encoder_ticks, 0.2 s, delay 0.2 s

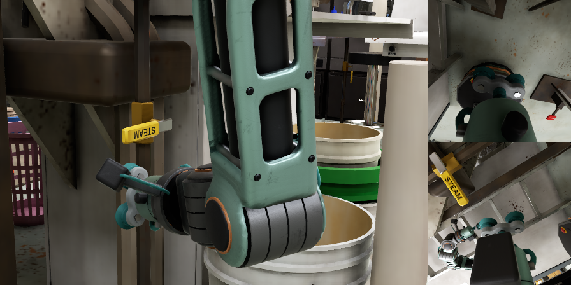R joints 105 37 0 97 -69 -12 15, 547 -231 543, 41 88 -22, -28 -10 -96, 40. L joints 140 -2 38 100 30 -41 11, 509 44 668, 0 0 -100, 0 -100 0, 40. Torso joints 305. Camera 31 -618 747, 87 46 -21, 47 -88 2
3244,2466,2050,3152,1261,1908,2214,40,3642,2022,2485,3187,2389,1576,2178,40,305

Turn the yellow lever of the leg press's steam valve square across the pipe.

done
